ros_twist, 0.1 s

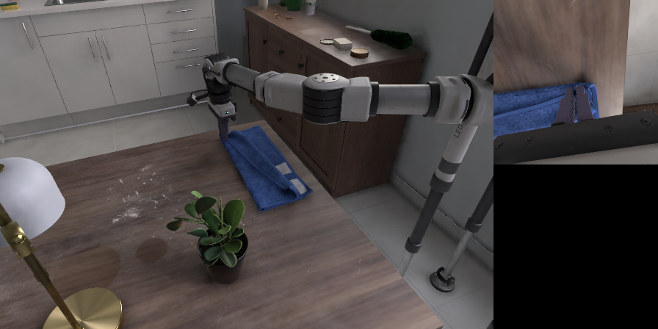R 688 -514 776, -1 0 -100, 8 -100 0, 6. Camera 914 356 1321, -26 -76 -60, -94 35 -3

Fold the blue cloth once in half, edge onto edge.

twist: {linear: {x: 0.000, y: 0.000, z: 0.000}, angular: {x: 0.00, y: 0.00, z: 0.00}}
gripper: {position: 0.007}
